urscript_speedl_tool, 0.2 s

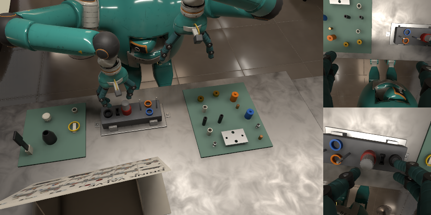R -144 683 510, 0 100 0, -93 0 -36, 54, tips 0 -37 145, 12 35 147, -12 35 147. L 80 532 567, 0 100 0, -99 0 -16, 126, tips 0 75 145, 12 -74 147, -12 -74 147. Base. Camera 821, 1 82 57, 100 -1 0

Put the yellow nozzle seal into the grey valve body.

speedl(in_tool([-0.022, 0.113, 0.000, 0.00, 0.00, 0.10]), a=5) # right
rq_move(144) # right
set_thumb([0.000, 0.000, 0.000]) # right
set_index([0.000, 0.000, 0.000]) # right
set_middle([0.000, 0.000, 0.000]) # right
speedl(in_tool([0.000, 0.000, 0.000, 0.00, 0.00, 0.00]), a=5) # left
rq_move(0) # left
set_thumb([0.000, 0.000, 0.000]) # left
set_index([0.000, 0.000, 0.000]) # left
set_middle([0.000, 0.000, 0.000]) # left
set_base([0.000, 0.000, 0.00])
